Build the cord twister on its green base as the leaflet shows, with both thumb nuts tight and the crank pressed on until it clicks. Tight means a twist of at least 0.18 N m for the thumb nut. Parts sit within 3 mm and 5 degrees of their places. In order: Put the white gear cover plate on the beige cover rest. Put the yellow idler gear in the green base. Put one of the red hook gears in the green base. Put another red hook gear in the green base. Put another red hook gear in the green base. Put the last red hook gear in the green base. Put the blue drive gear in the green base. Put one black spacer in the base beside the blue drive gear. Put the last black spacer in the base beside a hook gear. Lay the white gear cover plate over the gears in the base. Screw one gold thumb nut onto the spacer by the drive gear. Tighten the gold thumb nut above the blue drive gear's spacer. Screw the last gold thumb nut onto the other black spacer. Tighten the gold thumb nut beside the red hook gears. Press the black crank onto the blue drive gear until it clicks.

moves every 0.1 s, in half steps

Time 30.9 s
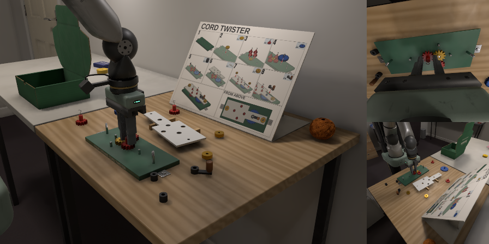C522 R465588436500600500438500578026e413461409

R500492500
R499480502
R499460502
R502438501
R494436508
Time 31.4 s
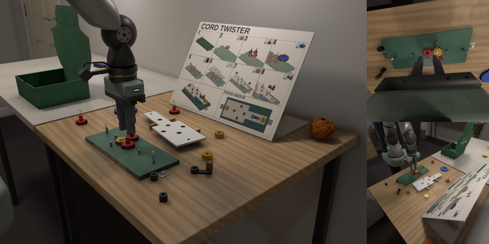C522 R465579436500600500438500578026e407459405

R477454525
R460476543
R445492561
R434504571
R432512574
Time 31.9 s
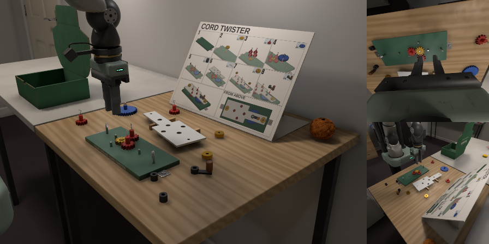C522 R453573450500600500438500578026e400457404

R432516574500498500500
R433516573
R433516573
R434518575
R435518573
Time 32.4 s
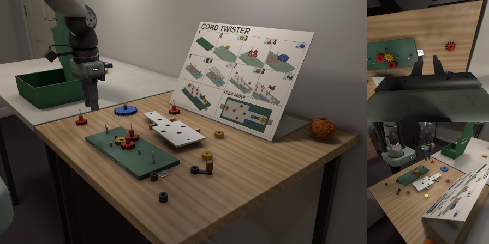C522 R434578470501600500437501578026e399459413

R437516568
R450512556
R467508538e491508524
R483504518
R492500507
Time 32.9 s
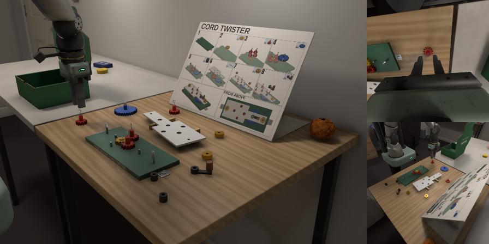C522 R423581483500600500437501578026e397461421

hold
hold
R503512499
R503524499
R501532498
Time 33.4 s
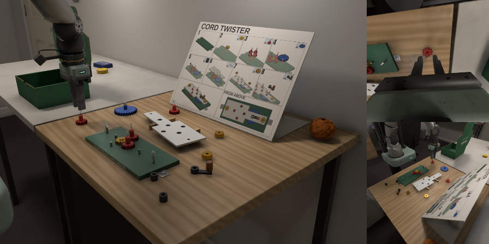C522 R422582483500600500437500578026e398462423

R500534496
R499530497
R500524500
R502516501
R502510501
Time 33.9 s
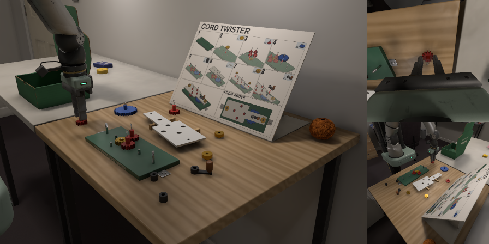C522 R422590483500600500437500578026e400464427

R500504500
hold
R500500500500500500474
R500500500
hold
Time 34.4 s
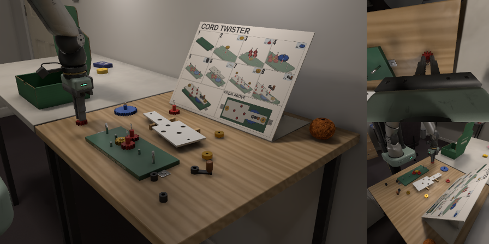C522 R423591483500600500437500578011e401464427

hold
R500498500
R500486500
R500472500
R500458500
